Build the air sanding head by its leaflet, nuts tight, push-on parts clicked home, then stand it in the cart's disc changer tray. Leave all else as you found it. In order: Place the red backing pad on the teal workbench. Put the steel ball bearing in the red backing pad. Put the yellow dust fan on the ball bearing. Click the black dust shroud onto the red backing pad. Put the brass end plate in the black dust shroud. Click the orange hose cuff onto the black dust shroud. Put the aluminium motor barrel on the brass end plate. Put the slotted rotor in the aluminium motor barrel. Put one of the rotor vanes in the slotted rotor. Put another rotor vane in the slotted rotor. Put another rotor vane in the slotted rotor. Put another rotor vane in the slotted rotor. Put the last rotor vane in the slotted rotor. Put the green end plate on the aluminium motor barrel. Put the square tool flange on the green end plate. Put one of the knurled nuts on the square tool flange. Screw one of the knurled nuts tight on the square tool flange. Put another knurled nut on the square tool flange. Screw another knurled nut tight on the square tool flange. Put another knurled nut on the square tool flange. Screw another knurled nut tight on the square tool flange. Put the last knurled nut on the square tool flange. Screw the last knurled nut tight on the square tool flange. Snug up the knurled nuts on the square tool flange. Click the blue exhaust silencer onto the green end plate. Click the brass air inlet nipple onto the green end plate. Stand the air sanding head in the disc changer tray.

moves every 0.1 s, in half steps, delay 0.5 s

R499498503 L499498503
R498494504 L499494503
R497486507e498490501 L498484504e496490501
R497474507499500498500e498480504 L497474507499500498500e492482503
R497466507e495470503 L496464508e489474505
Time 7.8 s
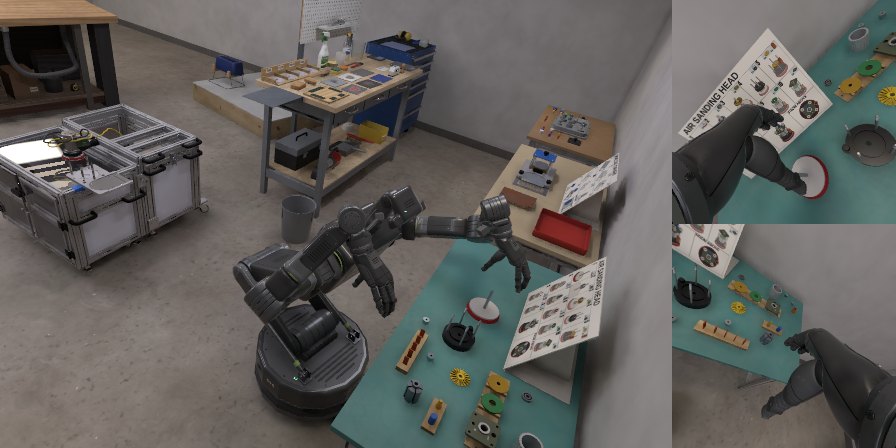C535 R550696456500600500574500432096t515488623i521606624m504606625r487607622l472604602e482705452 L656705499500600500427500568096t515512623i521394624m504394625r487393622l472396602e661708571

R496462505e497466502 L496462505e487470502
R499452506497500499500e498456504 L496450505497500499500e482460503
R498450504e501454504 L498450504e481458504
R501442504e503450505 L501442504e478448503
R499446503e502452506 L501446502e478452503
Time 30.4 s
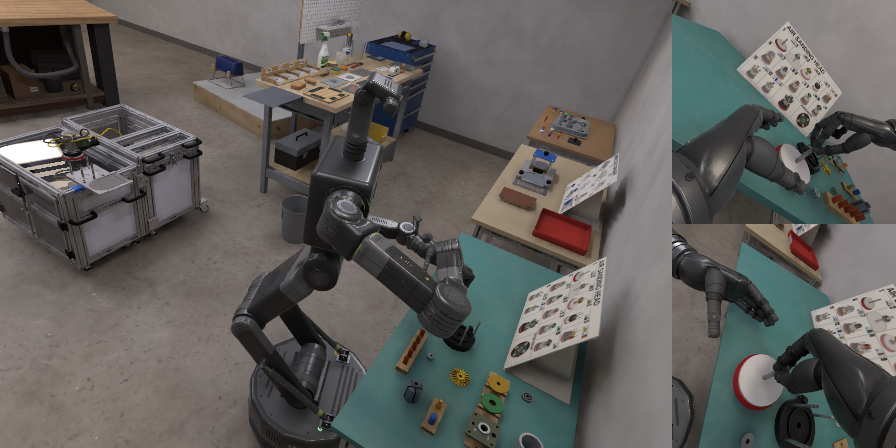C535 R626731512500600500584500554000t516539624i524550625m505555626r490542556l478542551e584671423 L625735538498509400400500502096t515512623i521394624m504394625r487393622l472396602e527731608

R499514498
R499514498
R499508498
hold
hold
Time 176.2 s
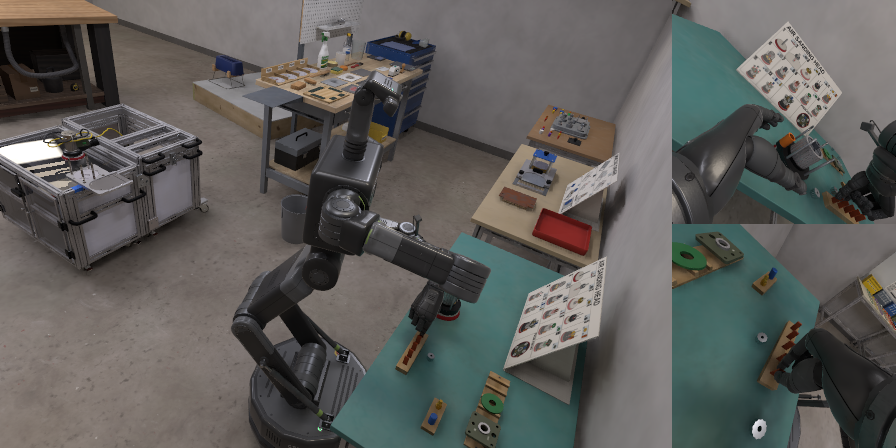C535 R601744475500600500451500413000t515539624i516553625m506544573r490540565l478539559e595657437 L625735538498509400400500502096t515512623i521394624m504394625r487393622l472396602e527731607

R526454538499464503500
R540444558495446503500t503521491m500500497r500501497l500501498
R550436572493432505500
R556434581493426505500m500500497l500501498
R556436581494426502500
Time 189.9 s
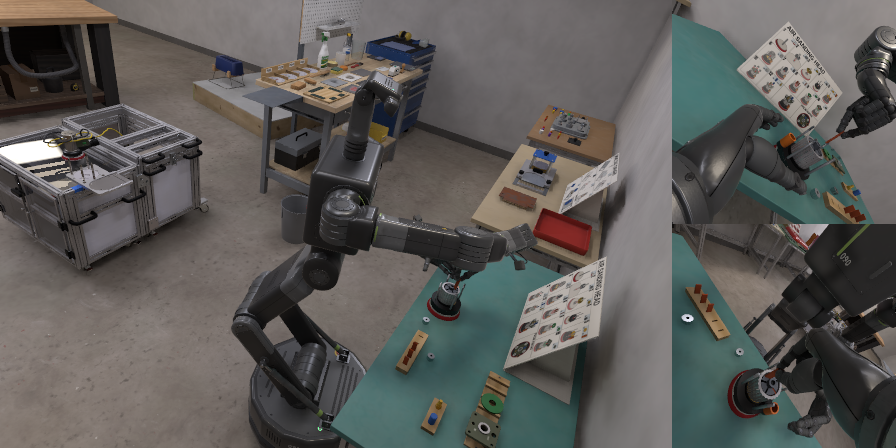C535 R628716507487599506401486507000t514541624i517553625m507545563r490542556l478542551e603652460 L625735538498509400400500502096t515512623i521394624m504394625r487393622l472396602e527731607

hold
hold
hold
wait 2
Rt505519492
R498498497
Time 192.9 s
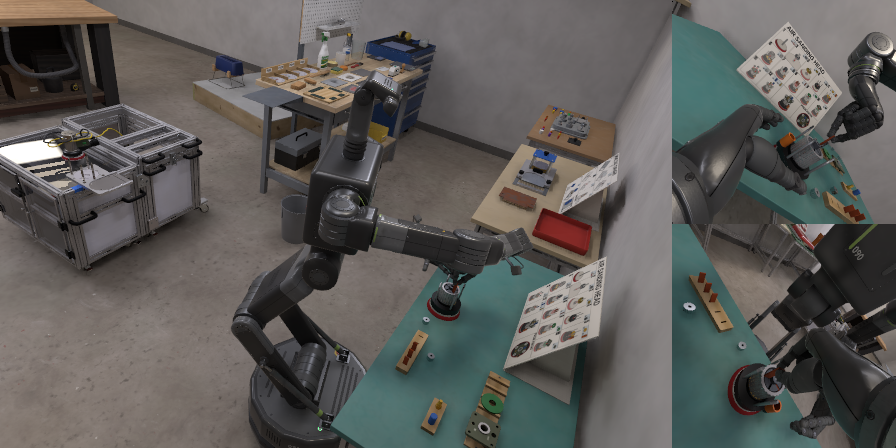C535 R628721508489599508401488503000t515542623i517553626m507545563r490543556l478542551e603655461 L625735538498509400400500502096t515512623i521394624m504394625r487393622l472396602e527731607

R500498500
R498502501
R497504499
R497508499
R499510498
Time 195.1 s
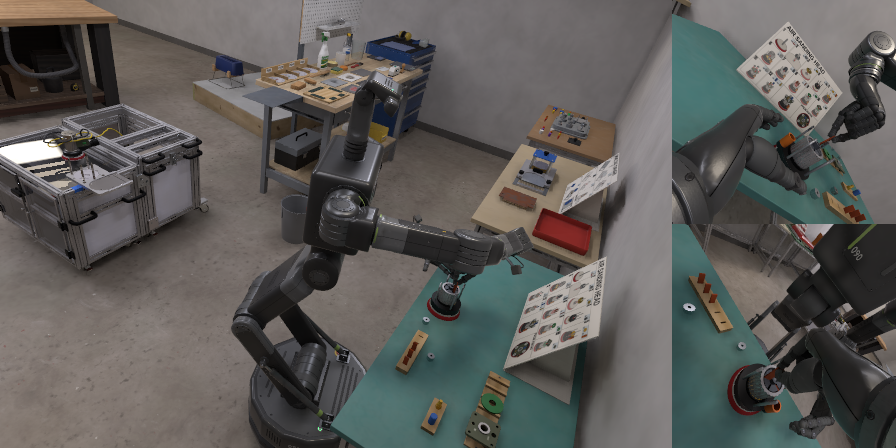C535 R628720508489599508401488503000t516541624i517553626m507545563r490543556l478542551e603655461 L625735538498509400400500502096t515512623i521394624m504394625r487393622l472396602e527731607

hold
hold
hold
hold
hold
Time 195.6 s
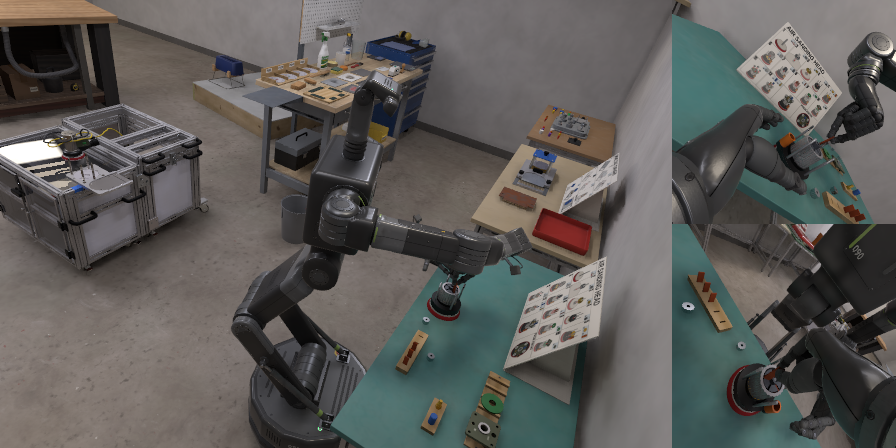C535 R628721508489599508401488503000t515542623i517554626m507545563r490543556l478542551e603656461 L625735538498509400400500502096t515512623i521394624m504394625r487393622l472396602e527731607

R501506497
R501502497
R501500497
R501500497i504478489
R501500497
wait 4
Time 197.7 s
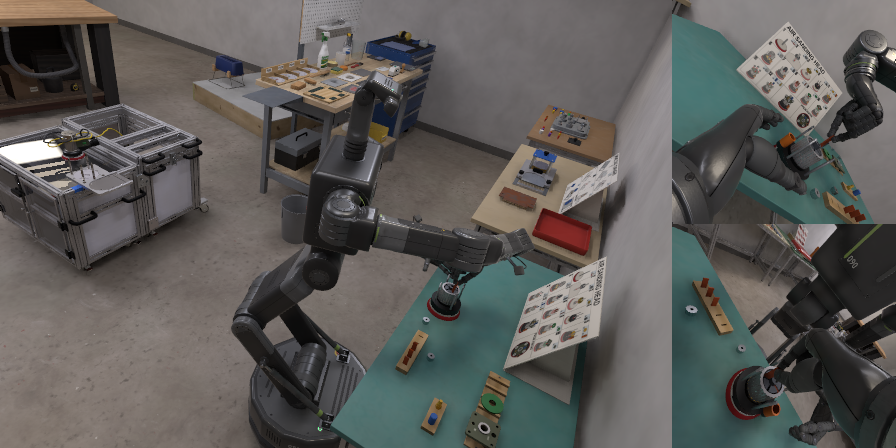C535 R628720508482598507402482498000t517541624i516553625m507545563r490543556l478542551e603657465 L625735538498509400400500502096t515512623i521394624m504394625r487393622l472396602e527731607

hold
hold
hold
R496498498500500490500e497500475
R493498500502502482500
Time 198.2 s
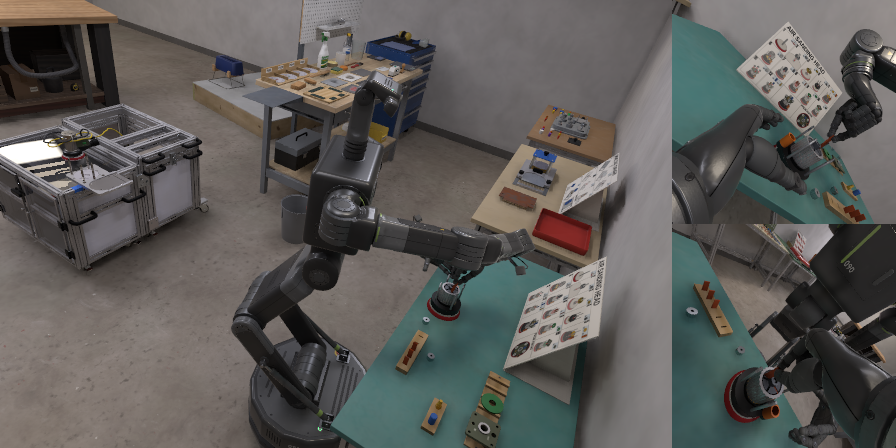C535 R628720508479598506402480497000t516541624i516553626m507545563r490543556l478542551e604658468 L625735538498509400400500502096t515512623i521394624m504394625r487393622l472396602e527731607

R494498499503502486500
R496496498
hold
hold
hold
hold
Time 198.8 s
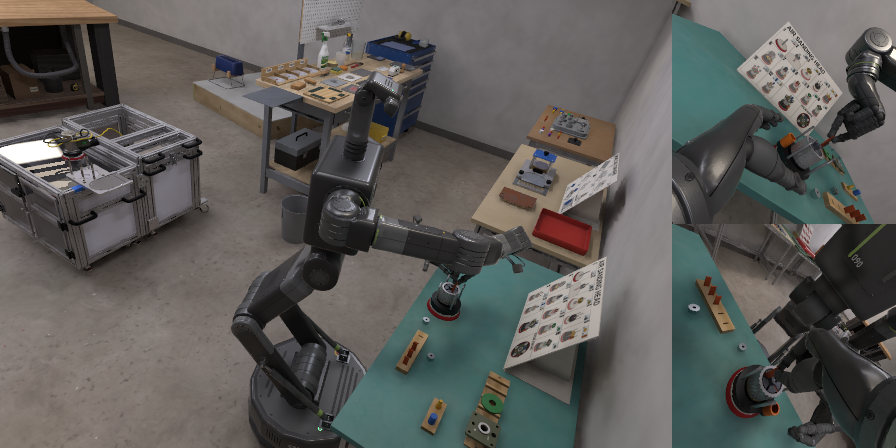C535 R628720509487599507401487497000t516541624i516553626m507545563r490543556l478542551e603658463 L625735538498509400400500502096t515512623i521394624m504394625r487393622l472396602e527731607

hold
R501502497502498499500
R501502497504498499500
R499504498
R499506498
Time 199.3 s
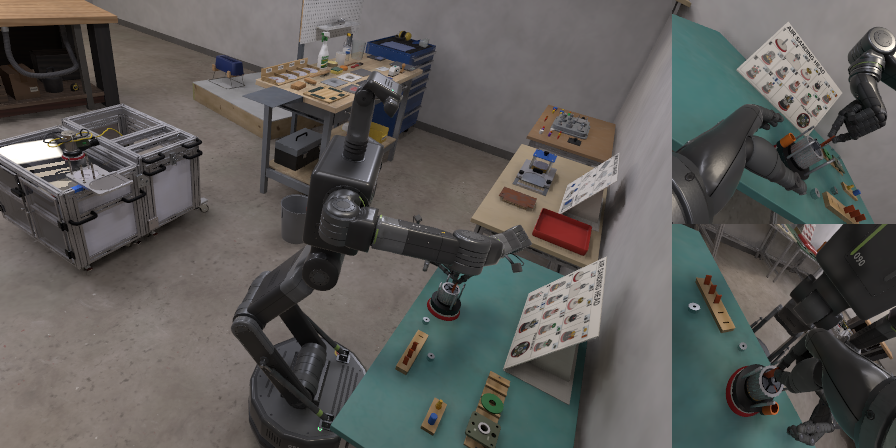C535 R628720509488599507401488497000t516541624i516553626m507545563r490543556l478542551e603657462 L625735538498509400400500502096t515512623i521394624m504394625r487393622l472396602e527731607

R499506498
R501508497t502519492i504478490
hold
hold
hold
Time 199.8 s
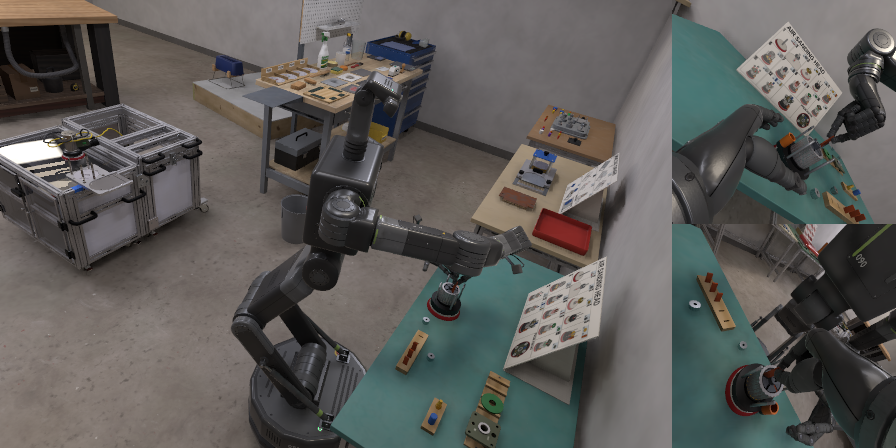C535 R628721509488599509401488496000t516541624i516553626m507545563r490543556l478542551e603657461 L625735538498509400400500502096t515512623i521394624m504394625r487393622l472396602e527731607

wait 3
R498504497
R498498497
R501496497
R499492498
hold
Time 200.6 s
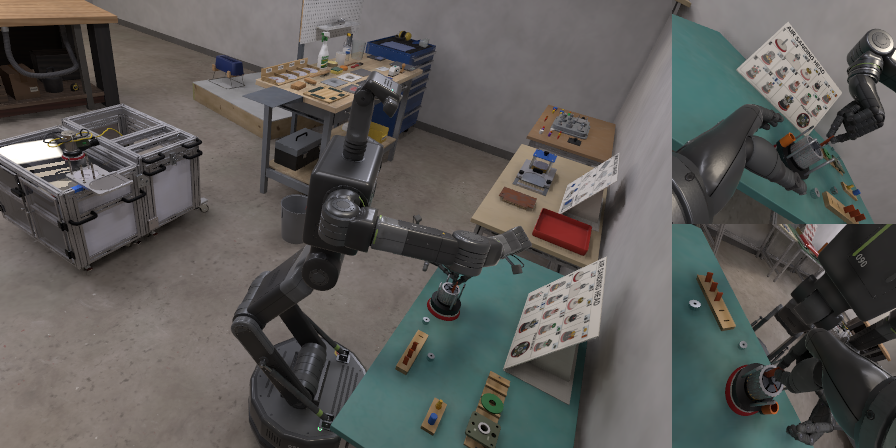C535 R628721509488599509401488496000t516541624i517553626m507545563r490543556l478542551e603658462 L625735538498509400400500502096t515512623i521394624m504394625r487393622l472396602e527731607

hold
hold
hold
hold
hold
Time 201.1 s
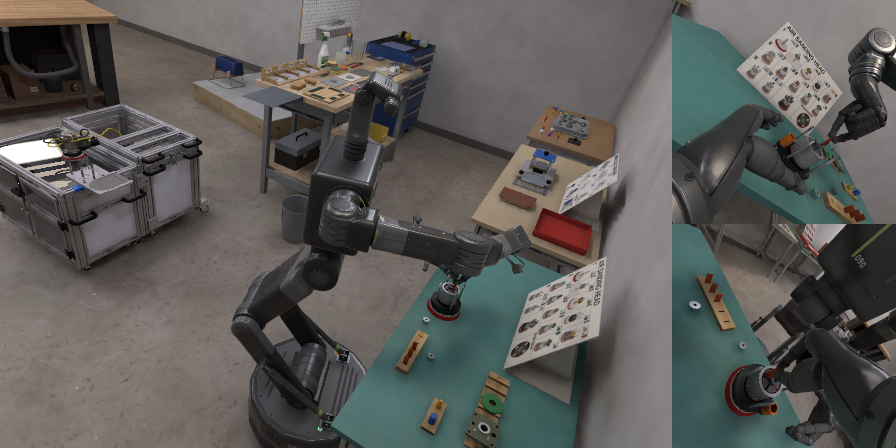C535 R628720509488599509401488496000t516541624i517553626m507545563r490543556l478542551e603657461 L625735538498509400400500502096t515512623i521394624m504394625r487393622l472396602e527731607

R500498493512498499500
R499498488520496498500
R501500484526496499500
R500500486524498500500
R499500491516498499500
R497502499
R498502504501500502500
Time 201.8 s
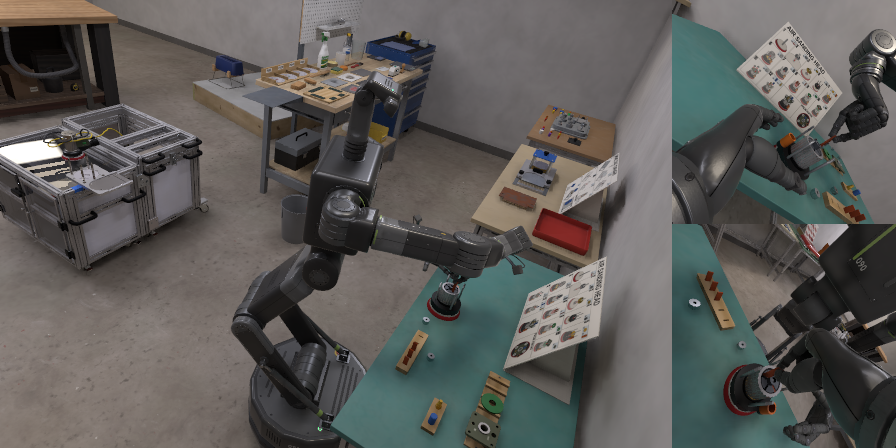C535 R628720508488598514401489495000t516541624i517553626m507545563r490543556l478542551e603657460 L625735538498509400400500502096t515512623i521394624m504394625r487393622l472396602e527731607

hold
hold
hold
hold
R499498498
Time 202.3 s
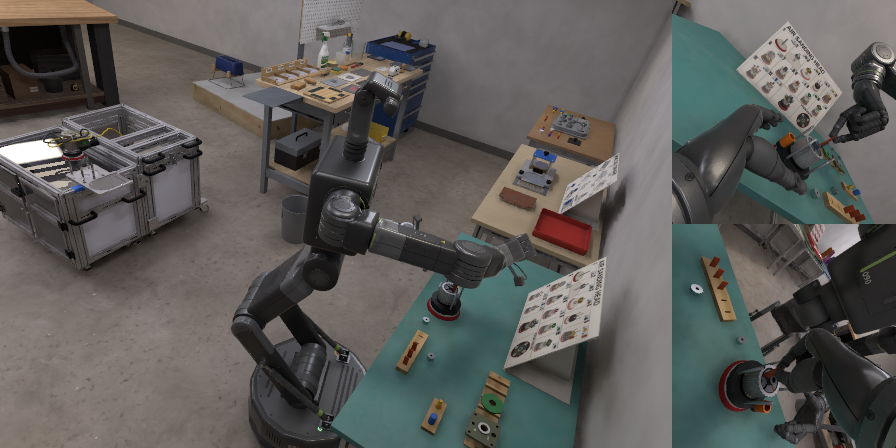C535 R628720507489596527401491491000t516541624i517553626m507545563r490543556l478542551e601659453 L625735538498509400400500502096t515512623i521394624m504394625r487393622l472396602e527731607

hold
hold
R500500500500498500500
R500502500500496500500
R498506501497496499500
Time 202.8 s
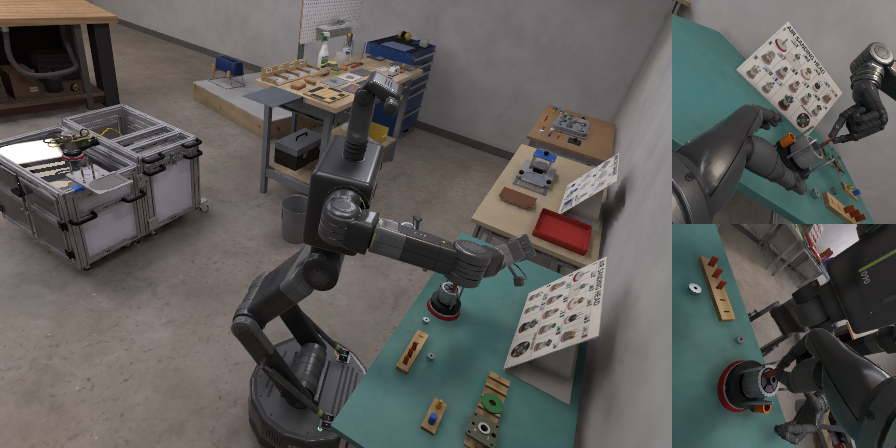C535 R628720507488596527401490492000t516541624i517553626m507545563r490543556l478542551e601659454 L625735538498509400400500502096t515512623i521394624m504394625r487393622l472396602e527731607

R498508501
R498504501497500499500
hold
hold
hold
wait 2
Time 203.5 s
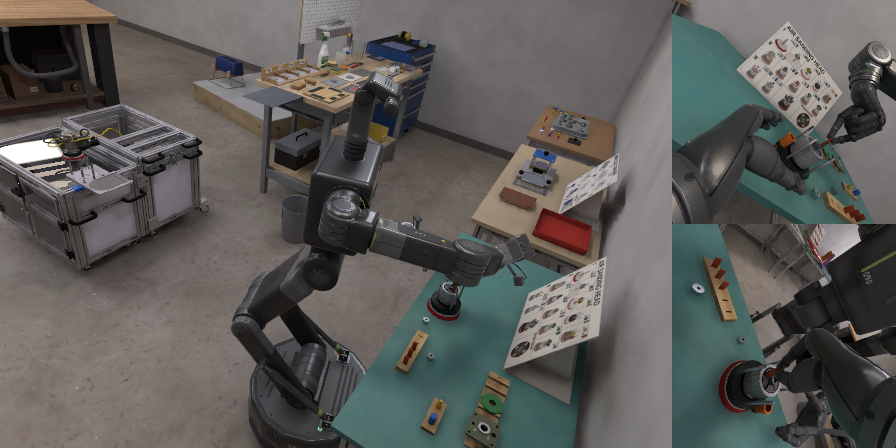C535 R628722507487596525401490490000t516541624i517553626m507545563r490543556l478542551e602660455 L625735538498509400400500502096t515512623i521394624m504394625r487393622l472396602e527731607

R499500506489500498500
R498502511479500498500
R496512512479500498500
R497522509482500498500
R499530506487500499500
R499530503494500499500
R500520500
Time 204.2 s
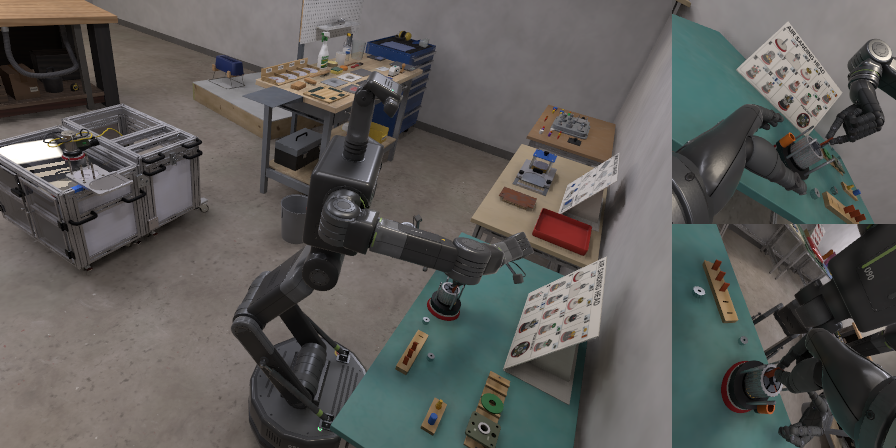C535 R628722508488597519401490490000t516541624i517553626m507545563r490543556l478542551e602659456 L625735538498509400400500502096t515512623i521394624m504394625r487393622l472396602e527731607

R499508498
hold
hold
Rt501509497i501488496
R497500499500500500500t501500500i500499500
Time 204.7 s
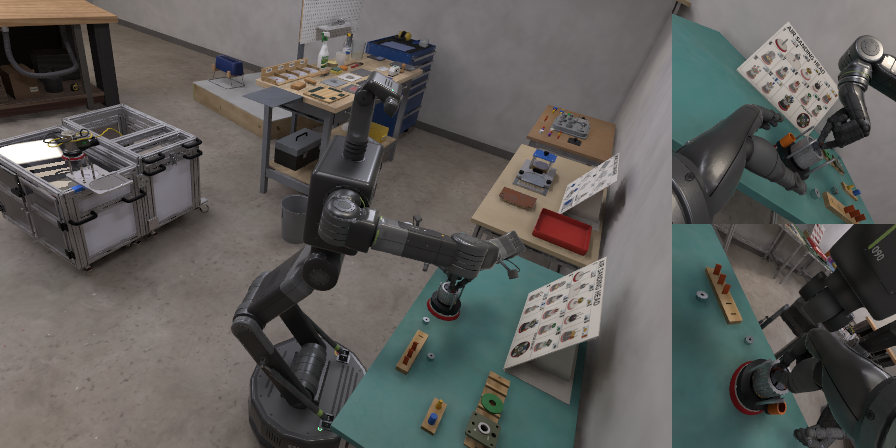C535 R628729509489599508401490492000t516541624i517553626m507545563r490543556l478542551e603661464 L625735538498509400400500502096t515512623i521394624m504394625r487393622l472396602e527731607

Rt500499500i500501500
Rt500498500i501501500
Rt499498500i500502500
Rt500497500i500502499
Rt499493500i499506499m500499504r500498504l501498502
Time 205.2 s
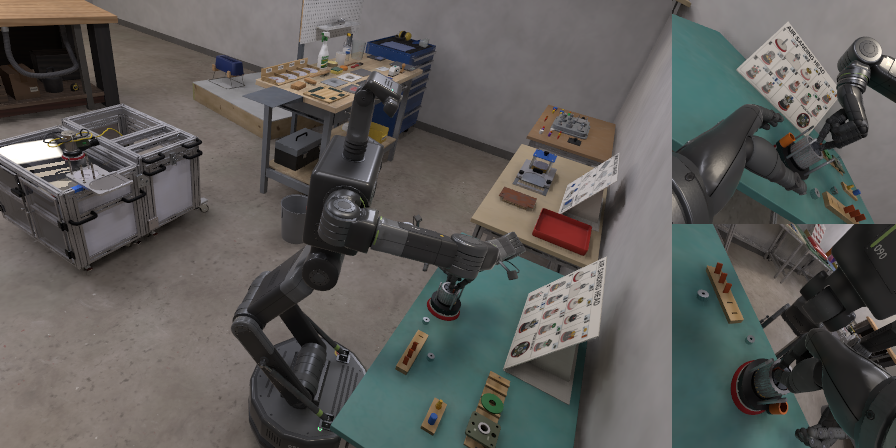C535 R628729509490599508401490491000t516541624i516554626m507545563r490543556l478542551e603662464 L625735538498509400400500502096t515512623i521394624m504394625r487393622l472396602e527731607

Rt499491500i499505499l500499503
Rt498491501i499503500m500499508r500498507l501498506
Rt498492501m500500505l500499504
Rm500501504
Rm500500502r500500502l500500502
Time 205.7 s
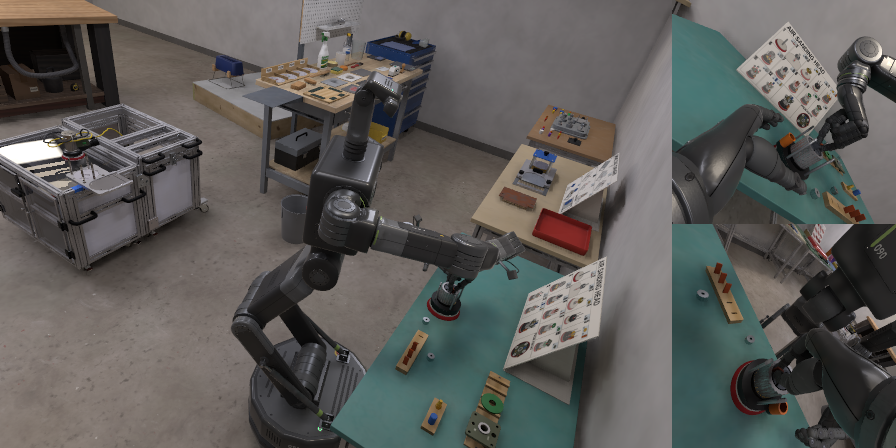C535 R628729509490599507401490492000t516539624i517556626m507545563r490543556l478542551e603662464 L625735538498509400400500502096t515512623i521394624m504394625r487393622l472396602e527731607

Rt499496501m500500502r500500502
Rm500500502r500500502
Rt499497502l501500501
R502490499m500500502r500500501
R500470500t499498501
R492452491500494500500t500501500l500499501
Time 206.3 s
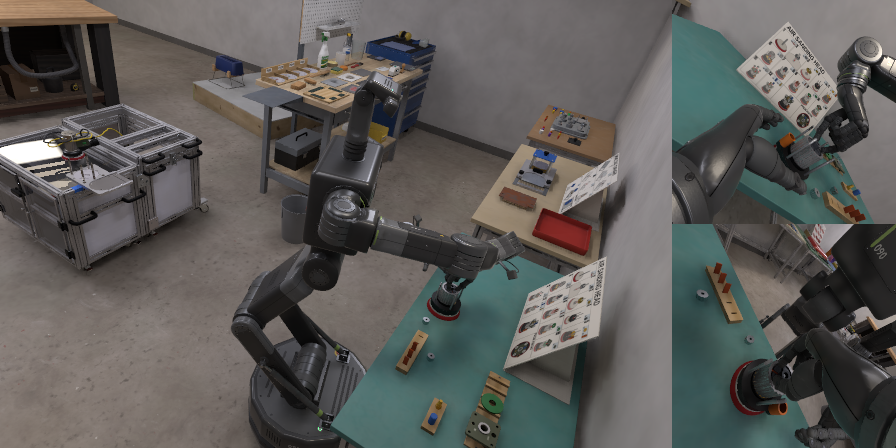C535 R628729509490599508401490492006t515531624i516560625m507544572r490540564l478540558e603662464 L625735538498509400400500502096t515512623i521394624m504394625r487393622l472396602e527731607

R479442473499484498500t501504499
R459460448498470497500t501505499
R441492422497456495500
R428522404497448492500
R427538398497444492500e471468423
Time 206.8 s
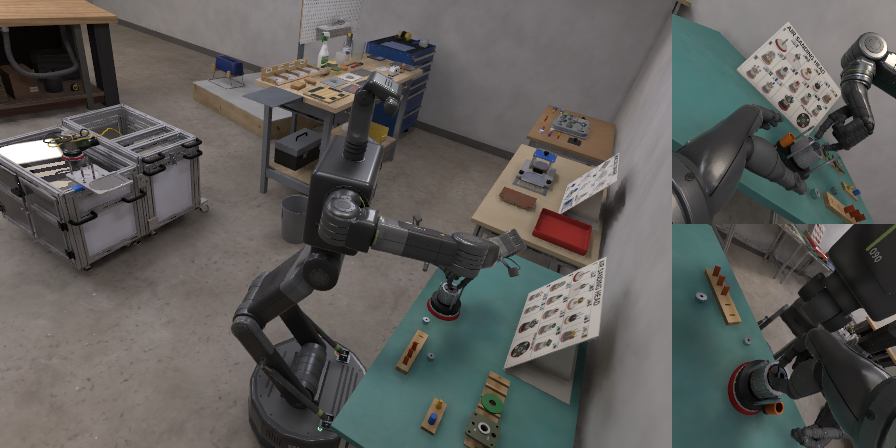C535 R628725510490599508401490491009t514528625i516560625m507544574r490540566l479540559e603660464 L625735538498509400400500502096t515512623i521394624m504394625r487393622l472396602e527731607

R427542398498442494500e468464430
R423540400498442494500e464474430
R426540408499446496500e462488431
R434538415499450496500e459502434
R449536430499460496500e463518443
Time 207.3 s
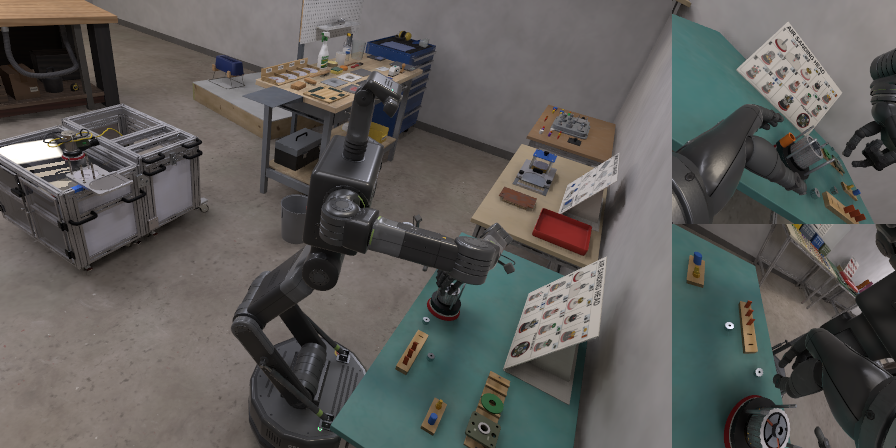C535 R614722492494600502410495457004t515533624i516560625m507544574r490540566l479539560e599652447 L625735538498509400400500502096t515512623i521394624m504394625r487393622l472396602e527731607

R469532456501474497500e476518465
R484524477500486500500
hold
hold
hold
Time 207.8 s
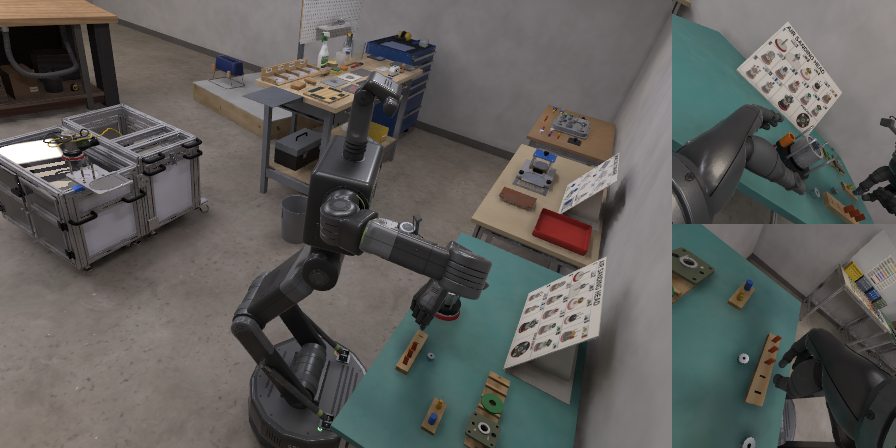C535 R596733467499600500440500420004t515533624i516560625m507544574r490540566l479539560e590647429 L625735538498509400400501502096t515512623i521394624m504394625r487393622l472396602e527731607

hold
hold
hold
hold
R503500501
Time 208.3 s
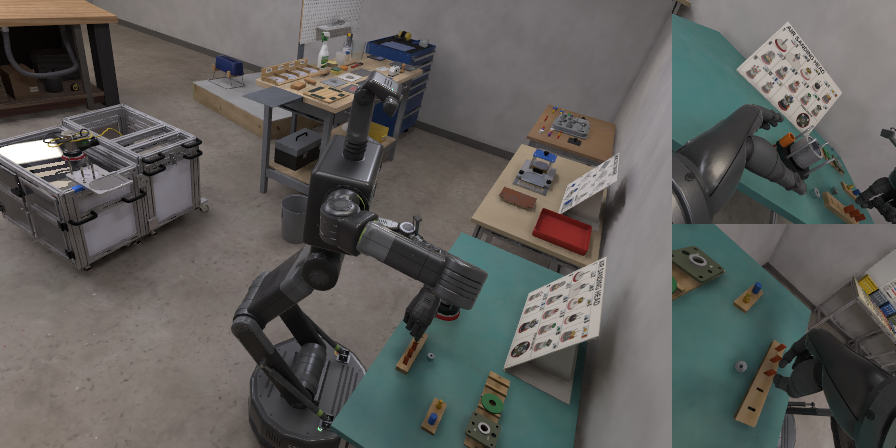C535 R593737463500600500448500415004t515533624i516560625m507544574r490540566l479539560e586650424 L625735538498509400400500502096t515512623i521394624m504394625r487393622l472396602e527731607

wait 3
Rt500498500i499502500
hold
Ri500502500
hold
hold
R495516496499498498500
R491532494
R491534494500498500500
R498526497
R500516500
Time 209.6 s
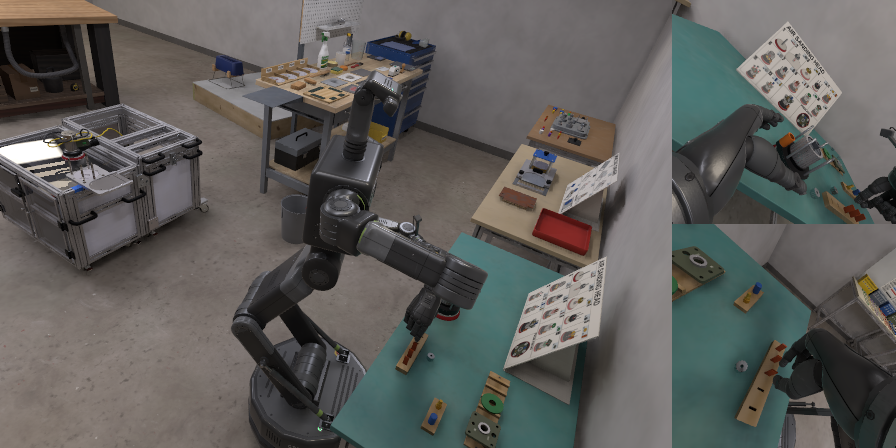C535 R593737463500600500448500415007t515531624i516562625m507544575r490540566l479539560e586650424 L625735538498509400400500502096t515512623i521394624m504394625r487393622l472396602e527731607

hold
hold
hold
Rt500505500i500495500
hold
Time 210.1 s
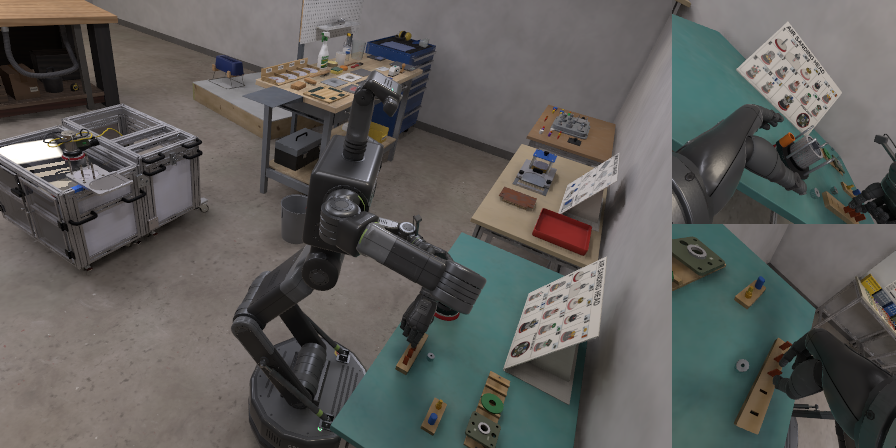C535 R592743462500600500449500414007t515531624i516562625m507544575r490540566l479539560e587654424 L625735538498509400400500502096t515512623i521394624m504394625r487393622l472396602e527731607

Rt500505500i500495500
Rt500505500i501495500
Rt500504500i501495500
Rt500505500i501494500
Rt500501500i500497500
Rt501509497i501491497m500500498r500500499l500501499
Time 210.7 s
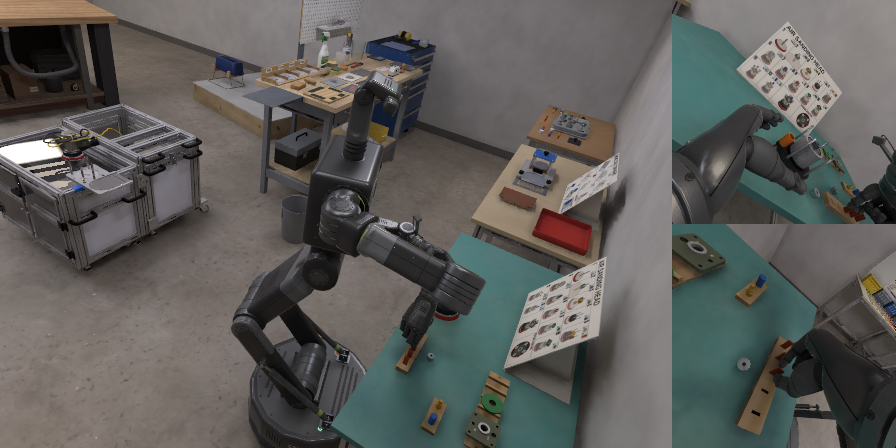C535 R592744462500600500449500414002t515535624i516559626m507544575r490540566l479539560e587654425 L625735538498509400400500502096t515512623i521394624m504394625r487393622l472396602e527731607

Rt502516493i503484492m500500497r500500497l501500497
Rt503522490i504479489m500500497l501500497
Ri504480490m500500497r500500497l501500497
R500490500i503479491m500500497r500500497l501500497
R499474498t502520492m500500497
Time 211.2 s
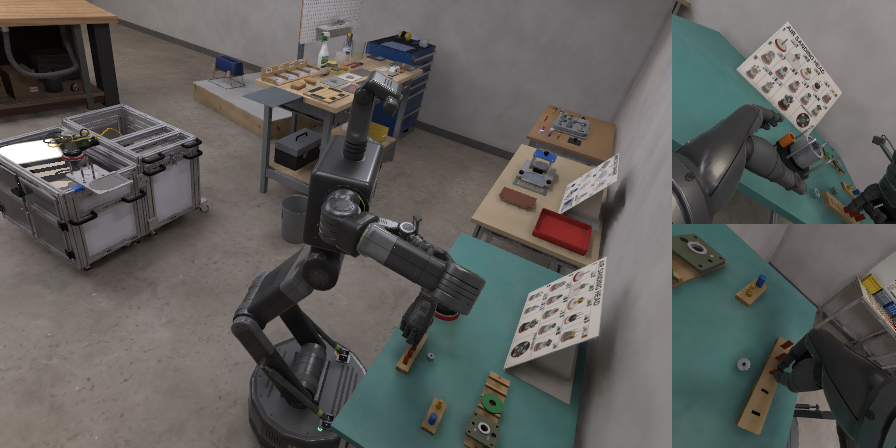C535 R592744462500600500449500414000t515539625i516554626m507544575r490540566l479539560e587654425 L625735538498509400400500502096t515512623i521394624m504394625r487393622l472396602e527731607

R506462513499494498500m500500497r500500497l500500498
R521456537498484497500
R537452567495472493500m500500497r499500497l500501498
R551446591492460491500
R557442604490454490500t504520492i503479490m500500497r500501498
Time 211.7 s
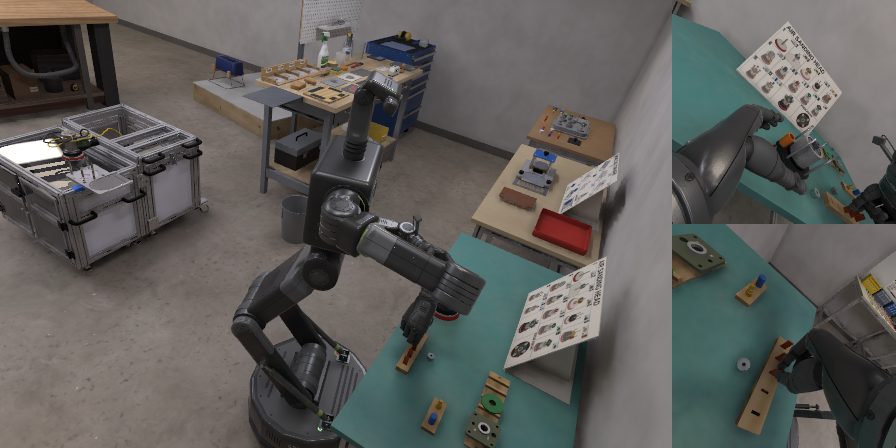C535 R592743462500600500449500414000t515541624i516553625m507544570r491540562l479539556e587654424 L625735538498509400400500502096t515512623i521394624m504394625r487393622l472396602e527731607

R560440607493452490500m500500497l500501499
R559438603496454488500e527454595
R558438598496454488500m500501499r499501499
R557446592496456488500
R552462586498458487500r499501499l500501499e509488562
